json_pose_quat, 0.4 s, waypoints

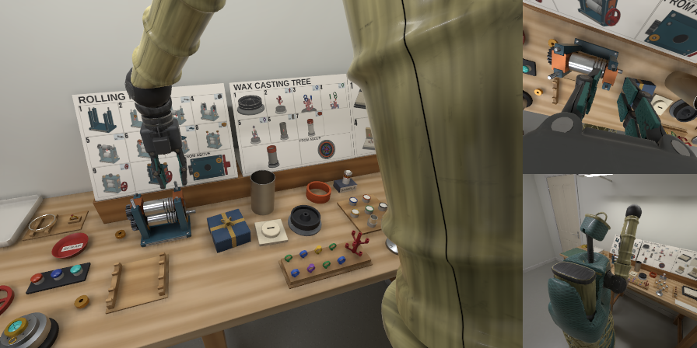R 696 -55 193, 0 0 -100, -16 -99 0, 40. Base. Head -26 35. Camera 129 -39 568, 73 -35 -58, -44 -90 0
{"arm": {"position": [0.696, -0.055, 0.193], "rotation": [0.000, -0.997, 0.082, 0.000], "gripper": 0.040}, "base": [0.000, 0.000, 0.000], "head": [-0.451, 0.618]}

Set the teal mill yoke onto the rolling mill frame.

{"arm": {"position": [0.696, -0.056, 0.195], "rotation": [0.000, -0.996, 0.095, 0.000], "gripper": 0.056}, "head": [-0.449, 0.618]}
